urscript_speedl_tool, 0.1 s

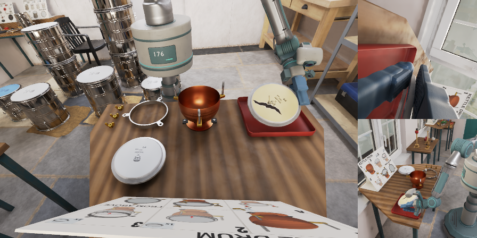R 402 398 486, -6 45 -89, -3 -89 -45, 8. Base. Camera 476, -7 66 75, 99 10 0

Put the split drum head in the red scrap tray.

speedl(in_tool([0.007, -0.054, 0.028, 0.00, 0.00, 0.00]), a=5)
rq_move(255)
set_base([0.000, 0.000, 0.00])
